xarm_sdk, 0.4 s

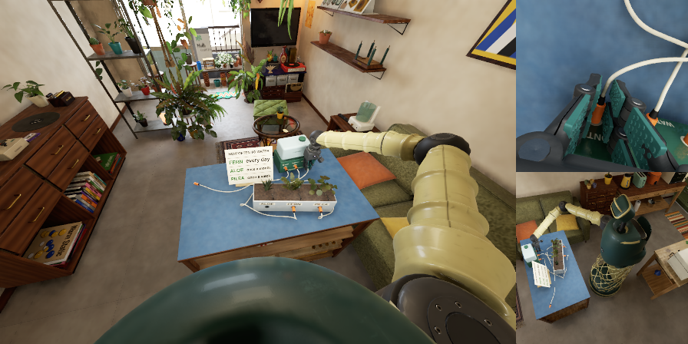R 820 -480 62, 8 0 -100, -6 100 0, 14. Base. Head -11 48. Camera 128 -18 853, 66 -13 -74, -20 -98 0
arm.set_servo_cartesian([820.5, -479.7, 61.8, -179.8, 4.6, -176.5])
arm.set_gripper_position(103)
base.move(0.0, 0.0, 0.0)
head.move(-11.5, 47.7)

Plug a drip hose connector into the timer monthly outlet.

arm.set_servo_cartesian([822.2, -478.5, 63.1, -179.9, 5.1, -176.6])
arm.set_gripper_position(219)
head.move(-11.6, 47.7)
